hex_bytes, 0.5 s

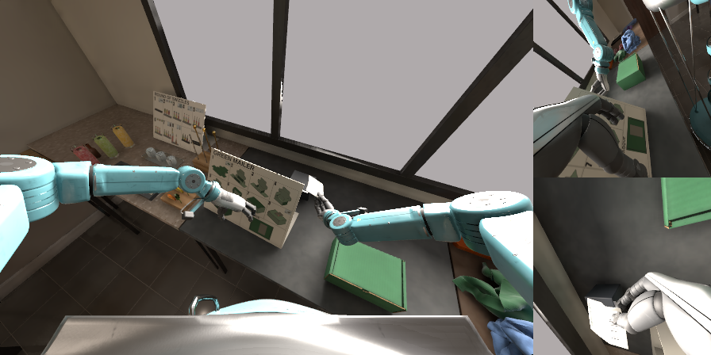R 215 601 424, -15 1 99, 0 100 -1, 0, tips 15 40 124, 20 50 124, 5 50 125. L -105 561 304, 0 100 0, -100 0 -4, 83, tips 15 2 124, 21 -95 126, 4 -96 125. Base. Head 0 49. Camera 1601, 0 75 66, 100 0 0

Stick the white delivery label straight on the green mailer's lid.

9527375C3800800800FED800800800800800800800800800800800800800800800222800800800800800800800800800800800800800800
